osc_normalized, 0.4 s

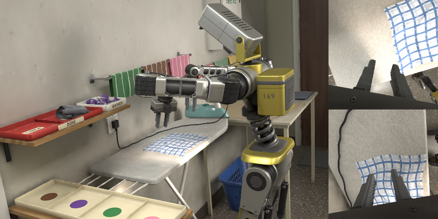R 462 -214 1028, 15 0 -99, -99 -1 -15, 31. L 425 129 1042, 28 -3 -96, -50 -86 -12, 31. Base. Camera -519 1483 1513, 55 -80 -24, -84 -54 -10

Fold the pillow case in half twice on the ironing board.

[0.107, 0.013, -0.114, 0.000, 0.022, -0.001, 0.26, 0.091, -0.148, -0.203, 0.149, 0.064, -0.417, 0.44, 0.000, 0.000, 0.000]
